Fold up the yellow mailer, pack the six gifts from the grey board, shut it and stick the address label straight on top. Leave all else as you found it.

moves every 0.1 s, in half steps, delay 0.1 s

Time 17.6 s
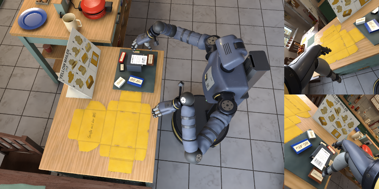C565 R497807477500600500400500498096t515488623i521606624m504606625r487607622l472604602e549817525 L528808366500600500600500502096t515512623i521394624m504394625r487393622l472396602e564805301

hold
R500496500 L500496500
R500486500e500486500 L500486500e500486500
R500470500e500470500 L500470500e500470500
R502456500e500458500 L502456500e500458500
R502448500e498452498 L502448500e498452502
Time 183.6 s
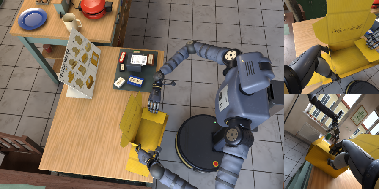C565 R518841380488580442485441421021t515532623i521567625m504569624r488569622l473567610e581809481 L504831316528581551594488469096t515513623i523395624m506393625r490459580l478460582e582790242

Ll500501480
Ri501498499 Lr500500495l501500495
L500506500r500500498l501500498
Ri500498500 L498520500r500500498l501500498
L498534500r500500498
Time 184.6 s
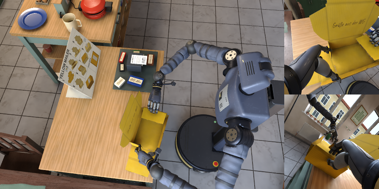C565 R518841380488580442485441421021t515532623i522567625m504569624r488569622l473567610e581809481 L504839316527581552594488469096t515513623i525395624m506393625r490460566l479461560e582793243

L508516498498500494500
L508518498498500494500i497499500
L508518498498500494500
L506514498498500494500i496497499
Li496498499
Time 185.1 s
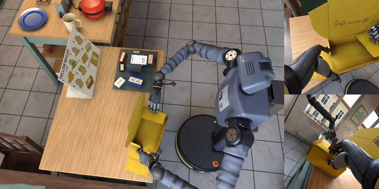C565 R518841380488580442485441421021t515532623i521567625m504569624r488569622l473567610e581809481 L506841315529581551594486469096t515513623i525396625m506393625r490460566l479461560e583793242

L500506500i497497499
Ri500498499 Li497497499
L498506502500500500500i498496499
L500508502502498508500
L502510502505496518500
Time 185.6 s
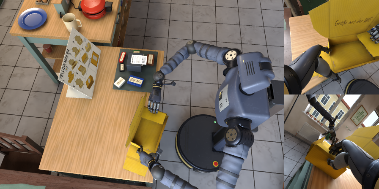C565 R518841380489580442485441421021t515532623i522567624m504569624r488569622l473567610e581809481 L506842315527581552595489469096t515513623i523394624m506393625r490460566l479461560e585792242

L504512502505494522500
L504512504505490518500
L502510508503484512500
L502506510500480506500i500499499
L505504514500478502500
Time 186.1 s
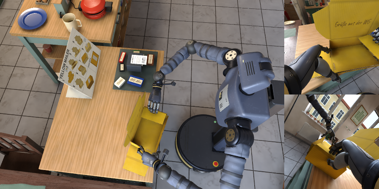C565 R518841380488581442485441421021t515532623i522567624m504569624r488569622l473567610e581809481 L506844317508582556598504480096t515513623i523394624m506393625r490460566l479461560e590789239

Rt501500500 L503502514500476500500
L503502514500474498500
Ri500498500 L503502516500474498500
L503502516500474500500i500496499
L503502514500476500500
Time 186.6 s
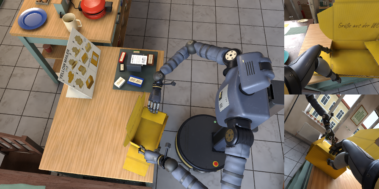C565 R518841380488580442485441421021t516532623i522566625m504569624r488569622l473567610e581809481 L507844321494582557600505503096t514513623i523395624m506393625r490460566l479461560e592792239

Ri500498500 L503502514500476500500
Rt499501500 L503502512500478500500t501499501
L500502506500486498500
L500502502500494498500t501498501i499502501
Li499503501
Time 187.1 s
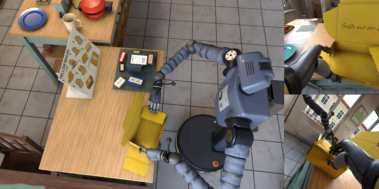C565 R518841380488580442485441421021t516532623i522566625m504569624r488569622l473567610e581809481 L507844322486582556598505517096t514513623i524390623m506393625r490460566l479461560e593798241

Ri500499500 Lt502498501i499504502
Li498504502
Li498505502
hold
Ri499500500
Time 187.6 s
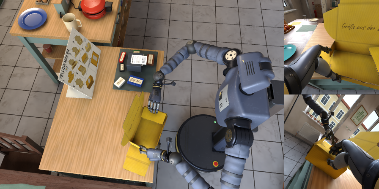C565 R518841380488581442485441421021t516532623i522566625m504569624r488569622l473567610e581809481 L507844323485582556598506518096t515512623i524393624m506393625r490460566l479461560e593798241

L498504502500500496500i499503501
L498508502502500492500
L500510504502498490500t501500500
L500508506502494492500
L500504508500490494500
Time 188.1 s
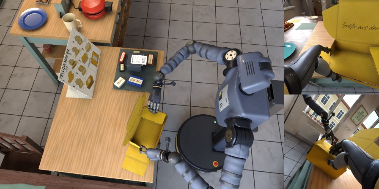C565 R518841380488581442485441421021t515532623i521567625m504569624r488569622l473567610e581809481 L507844323488582556598501520096t516512623i524395625m506393625r490460566l479461560e592799242

Ri501499499 L500504508500488496500t499500500
L498504508500490498500e494512506
Li499501500e494504502
Rt500501500
L500504502i499500500
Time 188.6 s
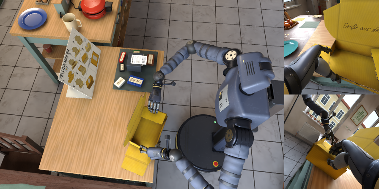C565 R518841380488581442485441421021t515532623i522567624m504569624r488569622l473567610e581809481 L507844324485582555597501526096t514513623i524396625m506393625r490460566l479461560e591802243

Li499499500
R500502498498504500500
R502502496498510500500 Lt502499501l500501500
R506504494498516500500t501501499i500500501
R506506492498518500500
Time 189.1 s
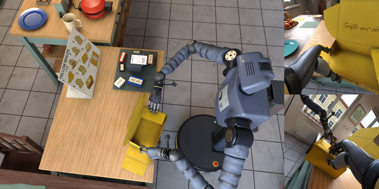C565 R518841380484580442480440423021t515532623i522567624m504569624r488569622l473567610e583809482 L507844324485582555597501526096t515513622i523394624m506393625r490460566l479461560e591802243

R506506490500518500500
R502510492504516500500 Li500501500
R500512492508512498500i500499499 Lt502497501l501500500
R498514492512506495500
R498512496514504495500i500498499
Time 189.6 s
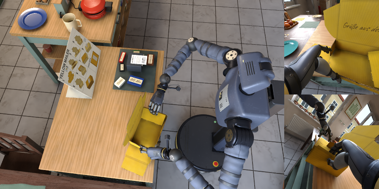C565 R519844378479583448470444423021t516532623i522568625m504569624r488569622l473567610e580802484 L507844324485582555597501526096t516513623i524394624m506393625r490460566l479461560e591802243

Rt500501501m500500501e474460499
R498506500
hold
Rt500501500i499497500 Lt500497501l500499500
Li499502501
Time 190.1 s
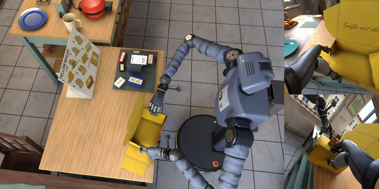C565 R519844378479585451468447421022t516532624i522568625m504569626r488569622l473567610e577797485 L507844325485582555597501526096t516512623i524394624m506393625r490460566l479461560e591802243

Li499503501
Lt500498500i499505501
Ri500496499 Lt500499500
Lt500500499i499504501
L498504500t500501499i500498500l500501501
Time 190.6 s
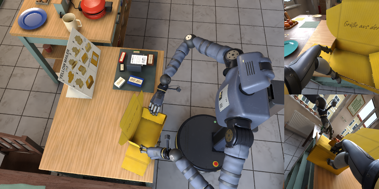C565 R519844378479585451468447421022t516532624i521568625m504569625r488569622l473567610e577797485 L507844325485582555597500526096t515513622i523399625m506393625r490460566l479460559e591802243

Lt500502499i501496500
Rt500501499 Li501496499
Ri500496499
hold
Ll499500500
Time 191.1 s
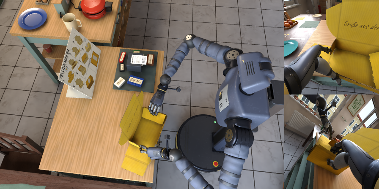C565 R519844378479585451468447421022t516532623i521567625m504569625r488569622l473567610e577797485 L507844324486582555597500526096t515516620i524396625m506393625r490460566l479461560e591802243

hold
R498502500 L498500500500500504500
Rt499502500 L498492496499506514500l500500501
L496488494497514520500
L492490492499520516500
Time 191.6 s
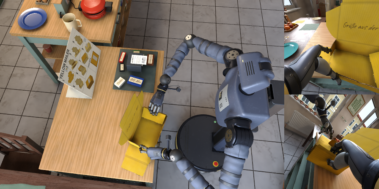C565 R519844378479585451468447421022t516532623i521567625m504569625r488569622l473567610e577797485 L507843324481582554597508521096t515516620i524396625m506393625r490460566l478461560e593800242

Ri500496499 L487494489498526508500l501500500
L485498487500528502500t500497502
L483498487500530500500
Rt500503499 L485498489500530500500t500497502
Ri500496500 L485498487500528500500t500497501
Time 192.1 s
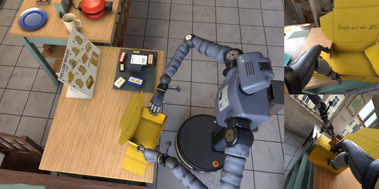C565 R518844378479585451468447421021t516532623i521567624m504569625r488569622l473567610e577797485 L504842321493582557599512495096t515513622i524396625m506393625r490460566l479461560e590790239

L483500487500528498500
L488500491500520498500
Ri500496499 L498504500500504494500
L504506506500488492500t499499500
L508506510500480494500t499500499
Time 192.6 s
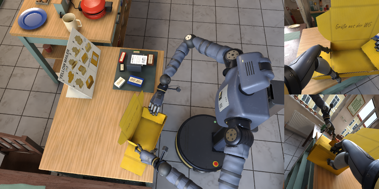C565 R518844378479585451468447421021t516532623i522567625m504569625r488569622l473567610e577797485 L502843319503582557598508484096t515512623i524396625m506393625r490460566l479461560e587788239

L509506512500478498500t499501499
L509504512500478498500t500502499
L506504510500482498500t500503499i500498499
Ri500497499 L502504506500490498500i499498499
hold
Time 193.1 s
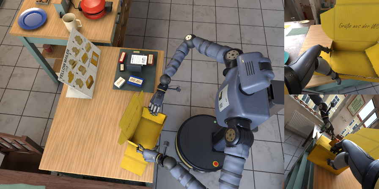C565 R518845378479585451468447421021t516532623i522567625m504569625r488569622l473567610e577797485 L504843322494582557600506502096t514516620i524396625m506393625r490460566l479461560e588791240

Li499497499
hold
L500496498t501500500i499496499
L500480498500502498500t501498502
L494468496500510498500t501497503i499500500
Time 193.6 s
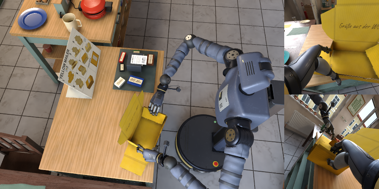C565 R518845378479585451468447421021t516532623i522567625m504569625r488569622l473567610e577798485 L504843322494582557600506502096t514517620i523393624m506393625r490460566l479461560e588791240

Rt499503500 L486470493500522498500t500496502i500501501
L477474489500530498500
Ri499496499 L475476489500532496500
L482480495500528498500e476500509
hold
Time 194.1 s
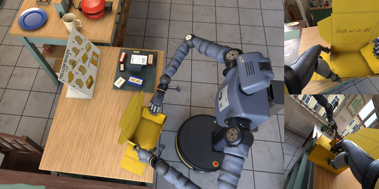C565 R518845378479585451468447421021t515533623i521567625m504569625r488569622l473567610e577797485 L500835319509582557598503480096t515512623i523396625m506393625r490460566l479461560e585787240

L498498500500504500500
hold
Rt500502499
hold
L500500500t500501500i501497499
Ri500496499 Lt500508497i500490495m500495497r500500503l500500502
Lt499515492i499483490m499487492r498488532l500499518
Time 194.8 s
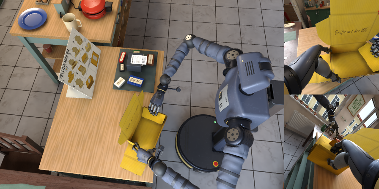C565 R518845378479585451468447421021t515532623i521567625m504569625r488569622l473567610e577797485 L500835319511582556597503476096t515512623i523395625m506393625r490460566l479461560e583787241

Lt501519487i498480486m499484489r496451549l496476541
Lt500516487i498483487m498486489r496419534l490436536
Ri501496499 Li499490490m499491492r498424504l488419503
Lt500504496m499493494r502457489l493444485
Lr502484492l500478485
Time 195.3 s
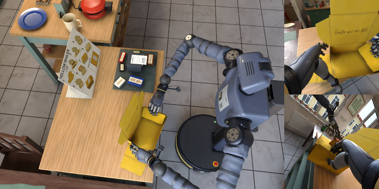C565 R518845378479585451468447421021t515532623i522567625m504569625r488569622l473567610e577797485 L500835319511582556597503476096t515535607i521371609m504373611r486378610l468389597e583787241

Rt500502500i500495499 Lt501500500i500502501m500499500r501498499l503494494
R500500500498500500500 Lt500496504i500507505m500504504r500504504l504502502
R500498500494504502500i499495499 Lt500495505i500507506m500506505r500506505l502503503
R500498500t500502499i499496499 Lt499489509i500508507m500511509r500510508l501505505
Lt500490507i500505504m500505504r500505504l501505504
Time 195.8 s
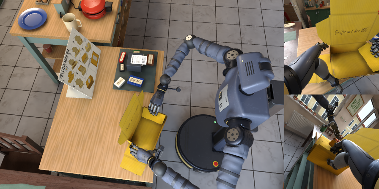C565 R518844378478584450467445423021t516532624i522567625m504569625r488569622l473567610e578799485 L499835319511582556597503476096t515532611i521377613m504375613r488375610l471381591e583787241

Lt500498501i500506504m500505504r500505504l501503503
Rt500503499 Lt500501499i500503502
Lt500501499i500502501l500501501
Rt500504499 Lt500497501
Lt500498500i500502500m500502500
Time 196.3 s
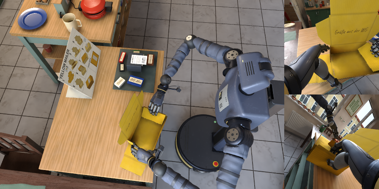C565 R518844378477583450467445423022t516531623i522566625m504569625r488569622l473567610e578799485 L499835319511582556597503476096t515526615i521383618m504382619r488382615l472386595e583787241

Lt500495502i500504502m500503501
Rt500505499 Lt500500501i500499500m500501500
Lt500497502i500500501
Ri499497499 Lt500501500i500498499m500498499
Rt501505499 Lm500499500
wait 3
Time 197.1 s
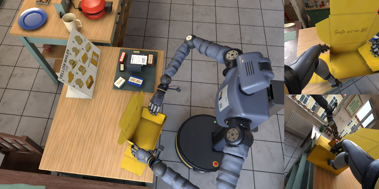C565 R518844378477583450467445423021t515532623i521567624m504569625r488569622l473567610e578799485 L499835319511582556597503476096t515523617i521383618m504383619r488382615l472386595e583787241

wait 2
R502498500i501496499
hold
R500498500
Ri500496499
Ri500496500
Ri499496500 L496504502500504498500
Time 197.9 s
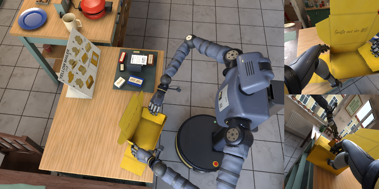C565 R518844378477583450467445423021t516532623i522567625m504569625r488569622l473567610e578799485 L499835319511582556597503476096t515523617i521383618m504383619r488382615l472386595e583787241

L488514505498512494500
L484520505498516492500
L486520505498514490500
L494516502498508492500
Rt500504499 L502514502498502494500
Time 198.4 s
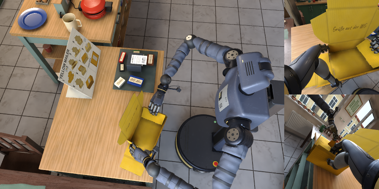C565 R518844378477583450467445423021t516532623i521567625m504569625r488569622l473567610e578799485 L497839320523582553594496466096t515523617i521383618m504383619r488382615l472386595e577792245

Ri500496498 L508510500498500496500
L510506498
L510506496
L508508498500500502500
Rt500503500 L506512498502498506500
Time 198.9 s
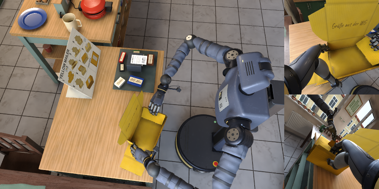C565 R518844378477583450467445423021t516533623i521567624m504569625r488569622l473567610e578799485 L499841320524582552594494466096t515523617i522383617m504382619r488382615l472386595e578792244

L504514498505498512500
L502514500505498516500
Rt500503499 L502514502507498518500i498501500
L500512500505498514500m501501500
Rt500502499 L500506500i497500500
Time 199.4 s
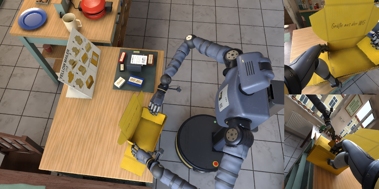C565 R518844378477583450467445423021t516533624i521567624m504569625r488569622l473567610e578799485 L499844320512582556594508468096t515523617i522383617m503382619r488382615l472386595e582793243

hold
hold
L500498500500500498500m502501501
L498484496502502490500
Ri500497500 L494472492505504482500
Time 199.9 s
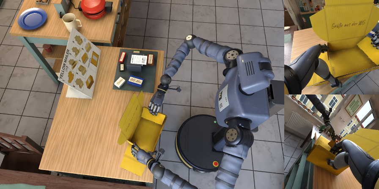C565 R518844378477583450467445423021t516532623i521567624m504569625r488569622l473567610e578799485 L499843320513581557594507468096t515523617i521384618m503382619r488382615l472386595e582793242

L488472493511504479500
L484480495515504481500i497499500m503502500
L484490499519504483500
L486498501521502485500i501500500m499500500
L492506502514500491500i502500500m499499500
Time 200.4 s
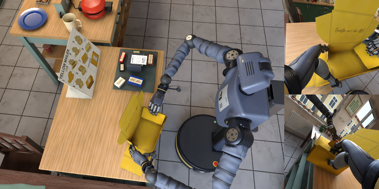C565 R518844378477583450467445423021t516532623i522567625m504569625r488569622l473567610e578799485 L496838319528569567593496465096t515523617i519383618m505384619r488382615l472386595e578797246

L498508506504500496500
L504506506498500496500
Rt500502499 L506506502498500494500
L508506500498500494500
L508506498498500496500
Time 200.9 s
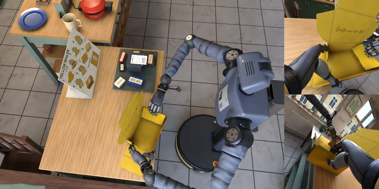C565 R518844378477583450467445423021t516532623i522567625m504569625r488569622l473567610e578799485 L497840320531567568593492465096t515523617i522382617m504383619r488382615l472386595e577797247

Ri499496499 L510510498498500496500
L510510496498500496500i499503501
Rt500502500 L508510498i497504501
hold
Li496504501
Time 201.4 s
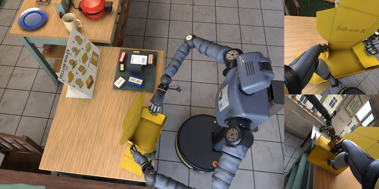C565 R518844378477583450467445423021t515532623i521567625m504569625r488569622l473567610e578799485 L499841319532567567593491465096t515523617i523382617m504383619r488382615l472386595e578797246

Ri500496499
Li496504501
R500500502i501496499 Li496503502
R502498504t501502500 Li496503502
L500510500502500502500i495503501
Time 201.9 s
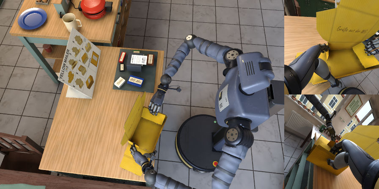C565 R519844378477583450467445423021t515533623i522567625m504569625r488569622l473567610e579799485 L499841319532567567593491465096t515523617i522383618m504383619r488382615l472386595e578797246

L502514500504500510500
Ri500496498 L502516500505502512500
Rt500500499 L502516500505502512500
R500502502 L500516500505500512500i496502501
Ri499496499 L502516500503500512500i496501501e510506498
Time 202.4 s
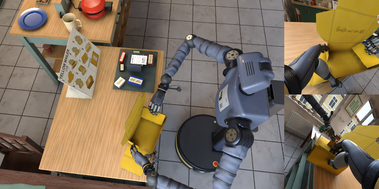C565 R519843378477583450467445423021t516533623i522567624m504569625r488569622l473567610e579798486 L499843319525567570593503464096t515523617i521384618m504383619r488382615l472386595e581799246

L502514500502500506500e504502500
Rt500499500i499495499 L500510502500500500500
Rm500499499
hold
Li497503501
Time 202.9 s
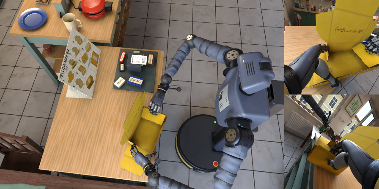C565 R519843378477583450467445423021t516532623i521568624m504569625r488569622l473567610e579799485 L499844319521567572593509464096t515523617i521383618m504383619r488382615l472386595e582800246

Ri500494500 L500508502498498496500
L502506506498490496500
L504506510498484496500
L507508514498480496500
L505508514500478496500
L505508514500478496500
